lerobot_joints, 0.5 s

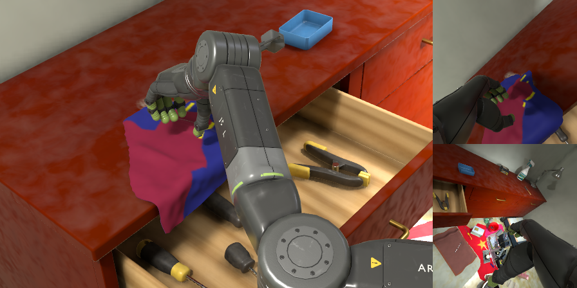R joints 150 6 -65 97 -89 115 -89, 434 51 996, 0 0 -100, 100 0 0, 96, tips 15 -12 123, 21 106 124, 4 106 125, -13 107 122, -28 104 102. L joints -47 96 91 76 67 -69 28, 575 674 812, 11 7 -99, -80 -58 -13, 35, tips 15 -22 125, 21 -72 125, 4 -71 125, -12 -72 121, -28 -74 109. Torso joints 45. Camera -311 634 1466, 78 0 -62, -4 -100 -5
{"right_j1.pos": 150.0, "right_j2.pos": 6.1, "right_j3.pos": -64.5, "right_j4.pos": 96.8, "right_j5.pos": -88.8, "right_j6.pos": 115.3, "right_j7.pos": -89.4, "right_grip.pos": 100, "right_thumb_x.pos": 14.9, "right_thumb_y.pos": -11.9, "right_thumb_z.pos": 123.1, "right_index_x.pos": 21.1, "right_index_y.pos": 105.6, "right_index_z.pos": 124.2, "right_middle_x.pos": 3.9, "right_middle_y.pos": 106.2, "right_middle_z.pos": 125.3, "right_ring_x.pos": -12.6, "right_ring_y.pos": 106.7, "right_ring_z.pos": 121.6, "right_little_x.pos": -28.2, "right_little_y.pos": 104.3, "right_little_z.pos": 102.2, "left_j1.pos": -47.1, "left_j2.pos": 95.6, "left_j3.pos": 90.8, "left_j4.pos": 76.5, "left_j5.pos": 66.9, "left_j6.pos": -68.6, "left_j7.pos": 28.3, "left_grip.pos": 36, "left_thumb_x.pos": 14.8, "left_thumb_y.pos": -21.7, "left_thumb_z.pos": 124.7, "left_index_x.pos": 20.8, "left_index_y.pos": -71.8, "left_index_z.pos": 125.3, "left_middle_x.pos": 4.2, "left_middle_y.pos": -71.4, "left_middle_z.pos": 125.3, "left_ring_x.pos": -12.2, "left_ring_y.pos": -72.1, "left_ring_z.pos": 121.3, "left_little_x.pos": -27.8, "left_little_y.pos": -74.0, "left_little_z.pos": 108.9, "t1.pos": 45.0}

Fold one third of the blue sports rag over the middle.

{"right_j1.pos": 150.1, "right_j2.pos": 6.0, "right_j3.pos": -64.5, "right_j4.pos": 96.8, "right_j5.pos": -88.7, "right_j6.pos": 115.3, "right_j7.pos": -89.3, "right_grip.pos": 100, "right_thumb_x.pos": 14.9, "right_thumb_y.pos": -11.9, "right_thumb_z.pos": 123.1, "right_index_x.pos": 21.1, "right_index_y.pos": 105.6, "right_index_z.pos": 124.3, "right_middle_x.pos": 3.9, "right_middle_y.pos": 106.2, "right_middle_z.pos": 125.3, "right_ring_x.pos": -12.6, "right_ring_y.pos": 106.7, "right_ring_z.pos": 121.6, "right_little_x.pos": -28.2, "right_little_y.pos": 104.3, "right_little_z.pos": 102.2, "left_j1.pos": -47.5, "left_j2.pos": 109.5, "left_j3.pos": 88.0, "left_j4.pos": 58.5, "left_j5.pos": 70.2, "left_j6.pos": -72.6, "left_j7.pos": 28.4, "left_grip.pos": 37, "left_thumb_x.pos": 15.4, "left_thumb_y.pos": -22.1, "left_thumb_z.pos": 124.1, "left_index_x.pos": 20.7, "left_index_y.pos": -71.9, "left_index_z.pos": 125.3, "left_middle_x.pos": 4.4, "left_middle_y.pos": -72.1, "left_middle_z.pos": 125.6, "left_ring_x.pos": -12.2, "left_ring_y.pos": -72.2, "left_ring_z.pos": 121.3, "left_little_x.pos": -28.2, "left_little_y.pos": -74.5, "left_little_z.pos": 109.6, "t1.pos": 45.1}
